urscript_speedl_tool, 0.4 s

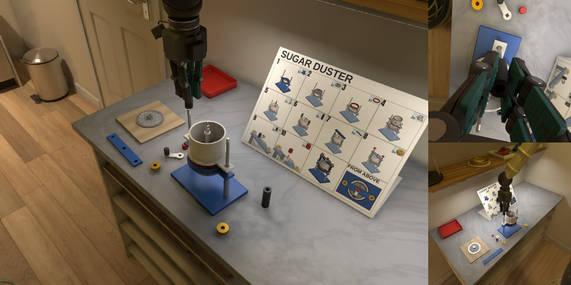R -60 417 674, 0 100 0, 77 0 64, 15. Base. Camera 680, 0 65 76, 100 0 0

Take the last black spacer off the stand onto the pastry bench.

speedl(in_tool([0.030, -0.002, -0.017, 0.00, 0.00, 0.00]), a=5)
rq_move(235)
set_base([0.000, 0.000, 0.000])
